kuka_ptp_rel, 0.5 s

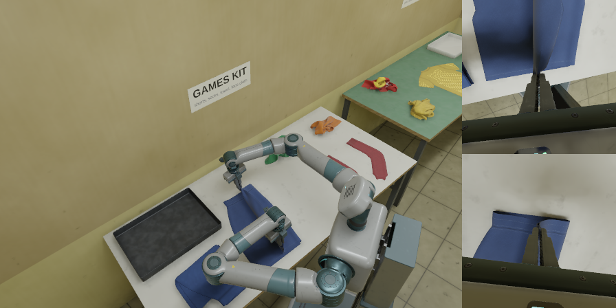R joints 90 30 -98 71 88 -91 66, 717 -272 93, -7 -16 -99, -40 -90 17, 5. L joints 85 19 -87 135 87 -84 92, 354 -13 131, -7 -16 -98, -41 -90 17, 4. Torso joints 683. Base. Camera 65 859 1625, 37 -61 -70, -88 -47 -6

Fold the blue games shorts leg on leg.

R: PTP_REL {A1 -0.04, A2 -1.08, A3 -0.37, A4 -1.05, A5 -0.15, A6 -0.63, A7 0.00}
R: GRIP(0.0)
L: PTP_REL {A1 -0.89, A2 1.74, A3 0.05, A4 0.32, A5 -0.58, A6 0.84, A7 -1.50}
L: GRIP(5.3)
